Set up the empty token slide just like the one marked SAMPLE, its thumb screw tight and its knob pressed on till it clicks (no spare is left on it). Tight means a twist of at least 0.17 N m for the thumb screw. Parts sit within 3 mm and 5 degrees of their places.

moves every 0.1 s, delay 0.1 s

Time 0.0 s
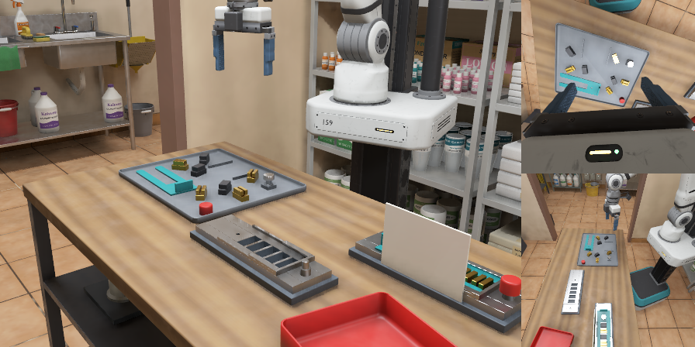C520 R490547546501600500586499448110e546443606

hold
B500500504
B500500513
B500500529
R501500500 B500500547
R501500499 B500501564
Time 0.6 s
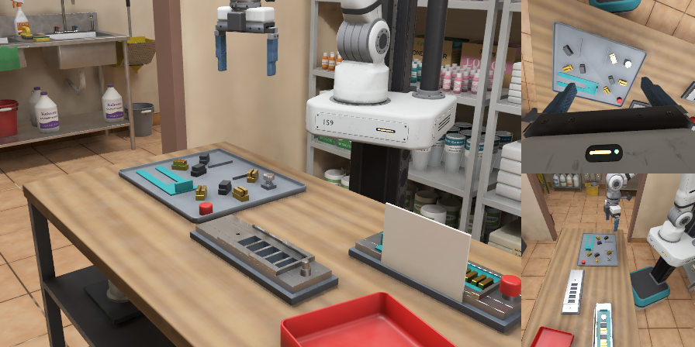C520 R494547542501600500588499452110e547443604

R501500499 B500501579
R501500499 B500501592
B501502601
B502503607
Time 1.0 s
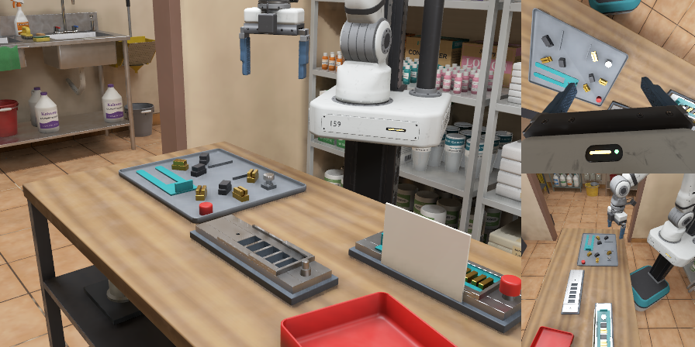C520 R511547531501600500594499467110e553443601

B502504610
R501500500500499500500 B501504609
R500499501 B501506604
B501509592
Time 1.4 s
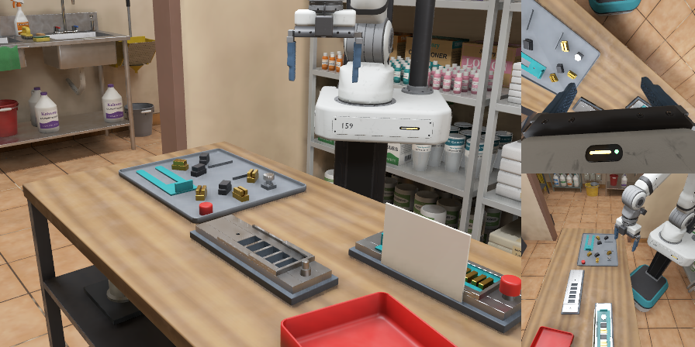C520 R536547520501600500599499490110e561443597

B500509580
R499500501 B499509565
B501511547
R500501499500501500500 B501512530
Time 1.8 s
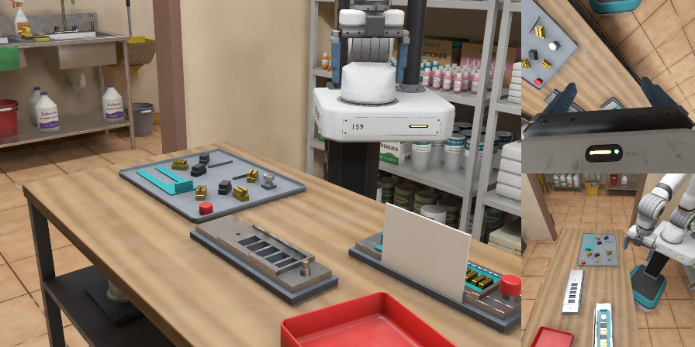C520 R553547515501600501600499504110e567443596

B505511525
B515512532
B528513543
B536511548
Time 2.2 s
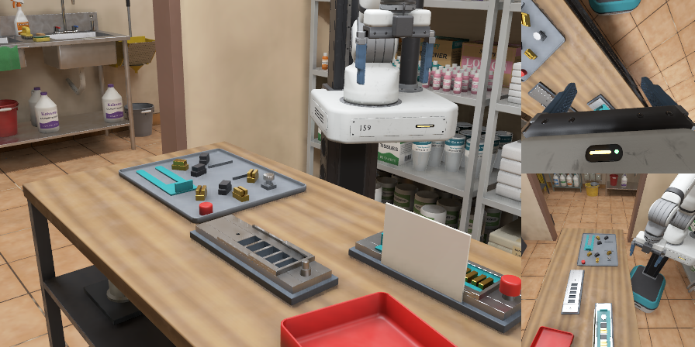C520 R568547508501600500599499514110e573443589

B540509552
B541510555
B537511553
B525509544
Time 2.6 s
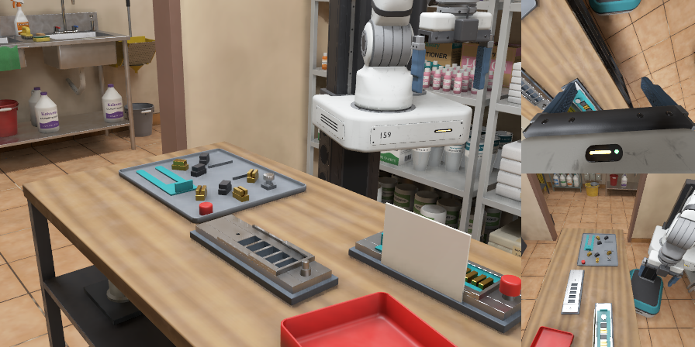C520 R590547491500600501596499528110e582443574

B512511523
hold
R500500500
hold
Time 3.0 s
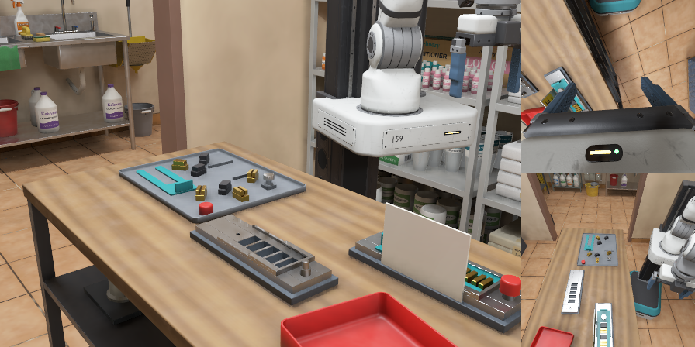C520 R596547489500600501594499534110e584443570

hold
hold
hold
hold
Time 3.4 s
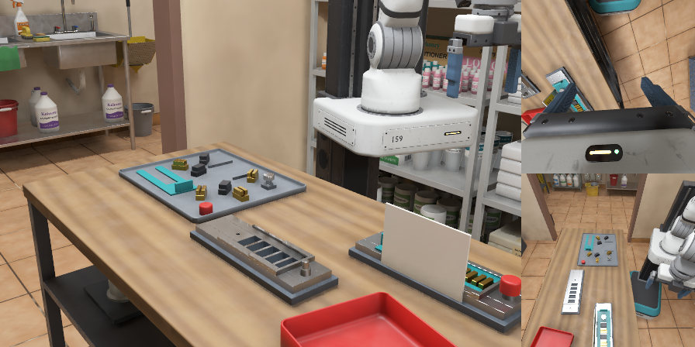C520 R594547488501600501594499533110e584443570

R490503503500498500500 B500500500
R480506505500495500460
R464512507500490500460
R452515510500487500460
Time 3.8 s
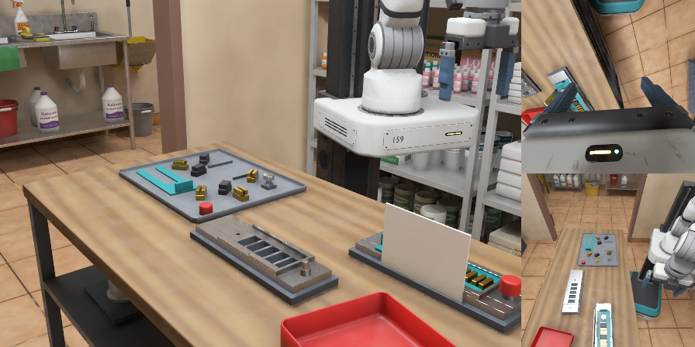C520 R587550489501600501592499539106e582442570

R441517514500485500460
R437520513500483500460
R435521513500482501460
R434520514500482501460
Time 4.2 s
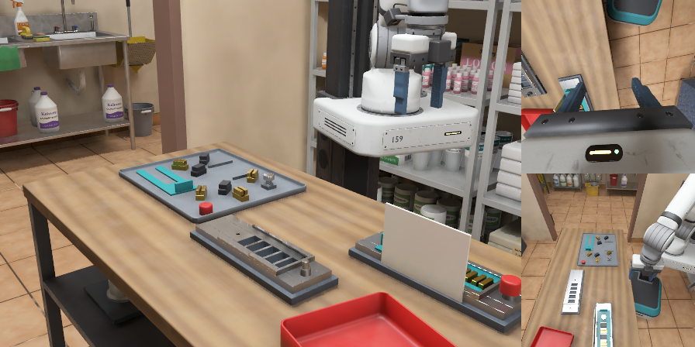C520 R563557495501600501581498559070e575443569

R434520514500483501468
R434520514500483501500
R434520515500483501500
R434520515500482501500
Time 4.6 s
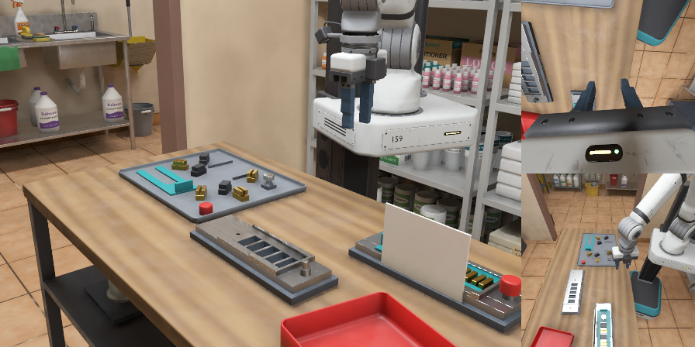C520 R540564500501600501567499574038e568445566

R434520514500482501500
R434521513500482501500
R434520514500483501500
R434520515500483501500
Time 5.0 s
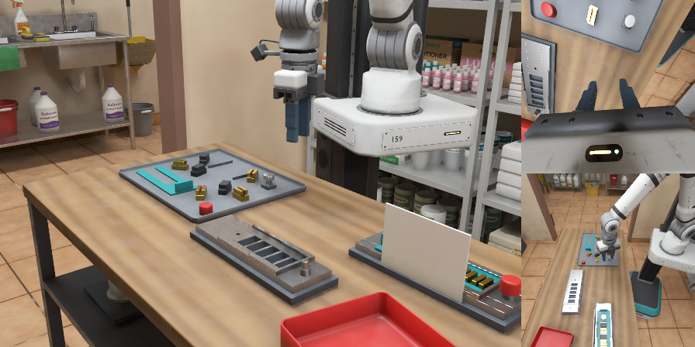C520 R511573507501600501544499590038e551451561

R434520515500482501500
R435521514500482501500
R436520514500483501500
R439520514500484501500
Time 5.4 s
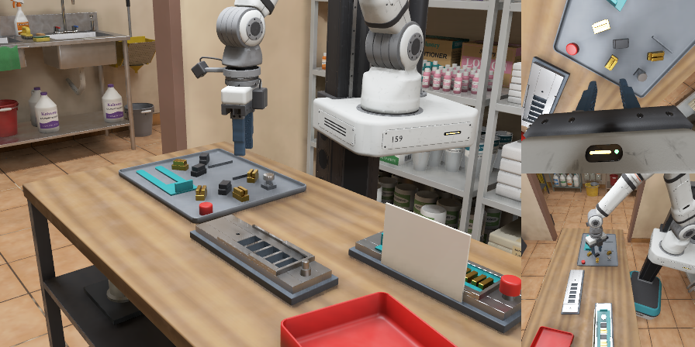C520 R488580512500600501524499597038e539457559

R450522511500487501500
R464524508500490501500
R481524503500494501500
R491521501
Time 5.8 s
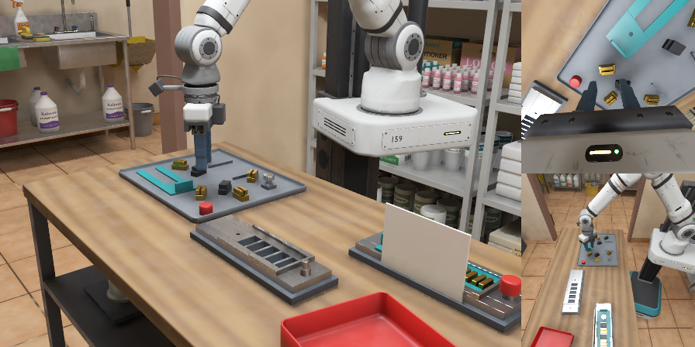C520 R470591516500600501507499600038e523468557

R498513500
hold
hold
hold
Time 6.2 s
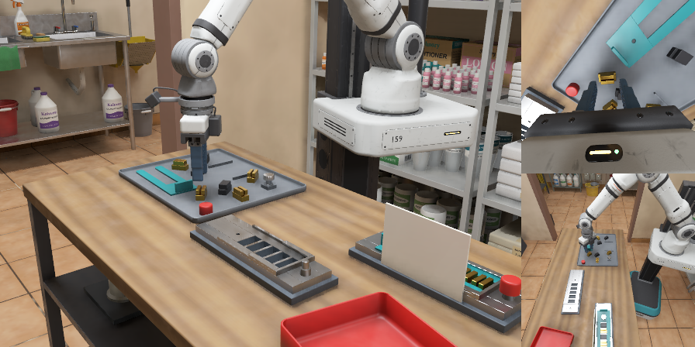C520 R469594516500600501507499600038e522470556

hold
hold
R501509499
R501517499
R501522499
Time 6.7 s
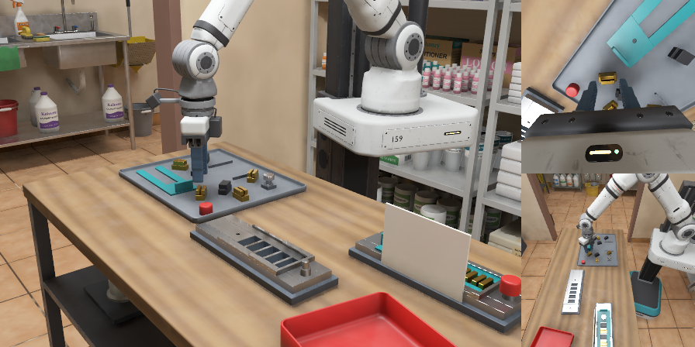C520 R469596516499600501507499600038e521470555

R501518499
R501511500
hold
hold
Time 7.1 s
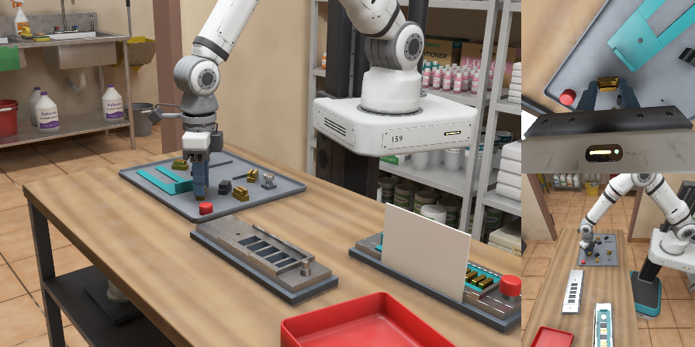C520 R470602516499600501507499600038e519474553

R500499500500500500481
hold
hold
hold
hold
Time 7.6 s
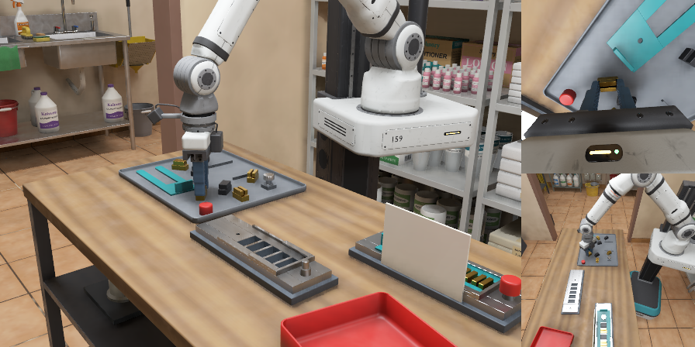C520 R470602516500600501507499600027e519474553

hold
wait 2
R500491500
R501480499
R504469493500502500500
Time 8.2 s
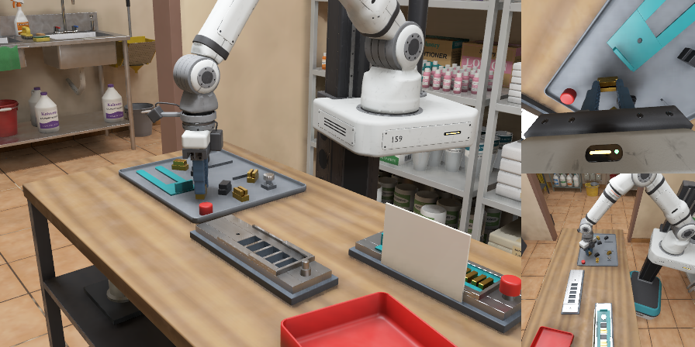C520 R470599516499600501507499600027e520472554

R509466485500504500500
R516473468500509500500
R523484454500514500500
R528494445500517500500
